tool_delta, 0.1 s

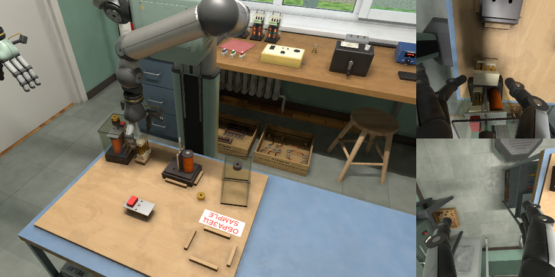R -668 486 900, 0 100 0, 92 0 -39, 126, tips 0 -75 145, 23 74 147, 0 74 147, -23 74 147. L -233 637 778, 0 100 0, -38 0 -93, 72, tips 0 46 145, 23 -102 129, 0 -43 147, -23 -102 129. Base. Camera 755, 0 64 77, 100 0 0

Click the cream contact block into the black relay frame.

R500500500500500500500 L501500510500500500485t500495500i500500500m500511500r500500500 B500500500
